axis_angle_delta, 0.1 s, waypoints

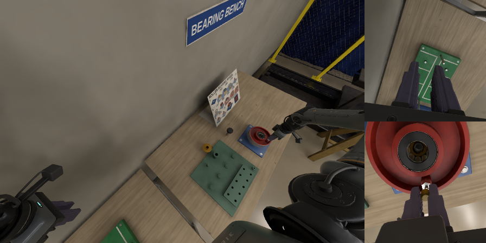R 144 -732 993, 0 0 -100, 12 -99 0, 13. L 359 240 1352, 0 0 -100, -91 -42 0, 21. Base. Head -34 59. Camera 216 -38 1765, 42 -29 -86, -57 -82 0

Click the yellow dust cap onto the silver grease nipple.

right position: -0.1 -0.1 0.0; rotation: -0.94 0.01 -0.33 0.3; gripper: 0.0
left position: 0.0 0.0 0.0
base: 0.0 0.0 0.0
head: -0.4 0.0
